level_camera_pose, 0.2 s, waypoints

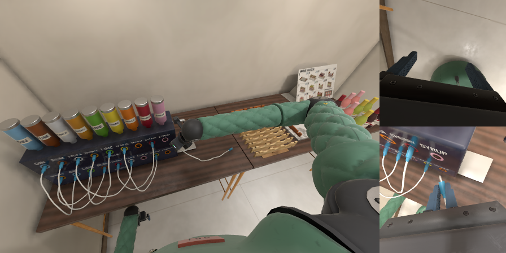R -69 589 436, -39 87 32, 64 1 76, 12. L -341 1180 217, 0 100 0, 96 0 28, 110. Base. Camera 1608, 0 72 69, 100 0 0
R483647359461587532564501576012 L415795304500600500596500528110 B500500500

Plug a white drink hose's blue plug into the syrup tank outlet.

R480648357465587536573501568000
